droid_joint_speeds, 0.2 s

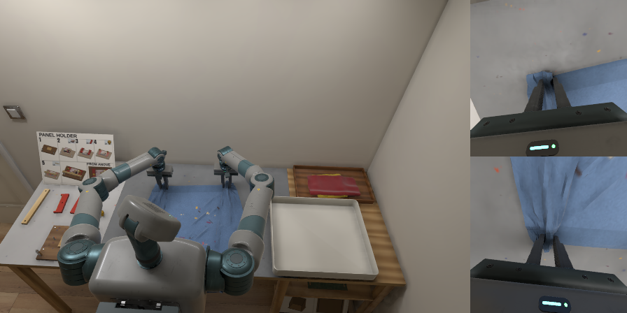R joints 78 16 -97 53 -96 73 38, 774 -157 16, 5 -1 -100, -2 100 -1, 24. L joints 69 24 -79 66 -111 82 42, 740 193 16, 6 1 -100, 1 -100 -1, 24. Torso joints 740. Base. Camera -338 -246 1349, 71 3 -70, 5 -100 2

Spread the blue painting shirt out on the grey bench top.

[0.00, 0.02, 0.00, 0.05, -0.02, -0.03, 0.03, 0.89, -0.01, 0.01, 0.02, 0.00, 0.02, -0.02, -0.02, 0.89, 0.000, 0.000, 0.000, 0.00]
